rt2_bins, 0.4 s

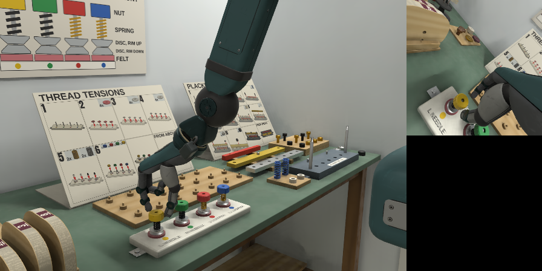R 531 191 63, 2 1 -100, 94 35 2, 18, tips 16 23 125, 15 70 125, 7 44 74. Camera -18 574 341, 72 -66 -20, -68 -74 0

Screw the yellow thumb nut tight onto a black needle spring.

0 118 156 127 127 129 143 206 128 128 128 128 129 128 128 128 128
